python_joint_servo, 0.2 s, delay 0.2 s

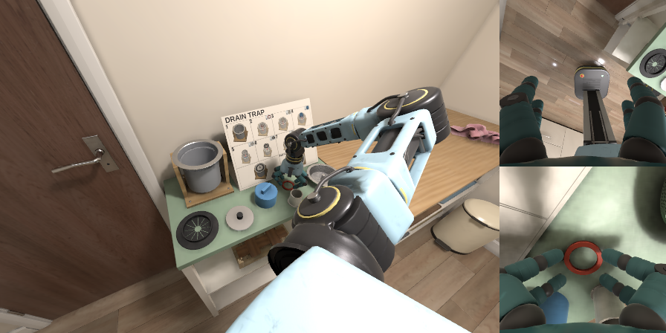R joints 42 112 -80 101 -77 53 -29, 257 -587 11, 0 0 -100, -97 -25 0, 42, tips 19 -29 114, 19 29 114, -19 29 114, -19 -29 113. L joints 107 30 -75 88 -75 113 -27, 462 115 331, 0 0 -100, 0 -100 0, 112, tips 19 66 131, 19 -66 131, -19 -66 131, -19 66 131. Torso joints 681. Base. Head -56 41. Camera 100 -71 568, 42 -62 -66, -82 -57 0
right.servo_j([0.732, 1.957, -1.388, 1.756, -1.349, 0.927, -0.501])
right.gripper.move(0.042)
right.move_thumb(0.019, -0.029, 0.114)
right.move_index(0.019, 0.029, 0.114)
right.move_middle(-0.019, 0.029, 0.114)
right.move_ring(-0.019, -0.029, 0.113)
left.servo_j([1.860, 0.526, -1.314, 1.535, -1.316, 1.971, -0.476])
left.gripper.move(0.112)
left.move_thumb(0.019, 0.066, 0.131)
left.move_index(0.019, -0.066, 0.131)
left.move_middle(-0.019, -0.066, 0.131)
left.move_ring(-0.019, 0.066, 0.131)
torso.move(0.681)
base.move(0.000, 0.000, 0.000)
head.move(-0.969, 0.724)

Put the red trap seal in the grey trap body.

right.servo_j([0.710, 1.904, -1.424, 1.713, -1.356, 0.872, -0.504])
right.gripper.move(0.041)
right.move_thumb(0.019, -0.028, 0.112)
right.move_index(0.019, 0.027, 0.112)
right.move_middle(-0.019, 0.028, 0.112)
right.move_ring(-0.019, -0.028, 0.112)
left.servo_j([1.861, 0.516, -1.316, 1.526, -1.318, 1.972, -0.476])
